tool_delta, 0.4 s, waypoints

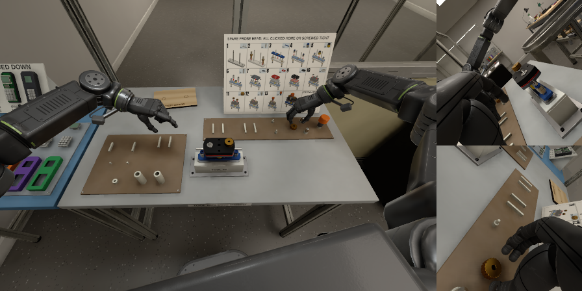R 310 493 485, 0 100 0, -100 0 7, 34, tips 13 16 105, 20 63 105, 5 63 105, -8 34 56, -18 33 50. L -165 401 364, 42 90 -6, -90 43 12, 46, tips 12 1 103, 13 -79 103, 5 -36 62, -8 -33 55, -18 -32 50. Base. Head -13 53. Camera 534, 0 80 59, 100 0 0

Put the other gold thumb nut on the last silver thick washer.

R504506525500500499501t500500499i500500500m500500500r500500500l500500500 L500500500500500500499t500500500i500501500m500500500r500500499l500500500 B500500500 E500500
